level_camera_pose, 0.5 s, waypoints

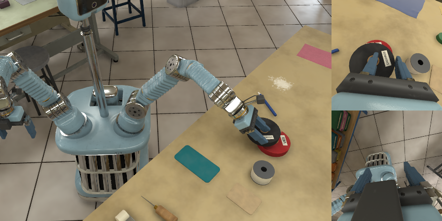R -528 848 666, 0 100 0, -100 0 -4, 94. L 355 843 660, 73 62 -27, -35 1 -94, 48. Camera 1782, 0 74 68, 100 0 0
R368712416500600500400500496094 L589711415573562473465501406048

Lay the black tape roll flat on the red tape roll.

L599715411572562469460501409038
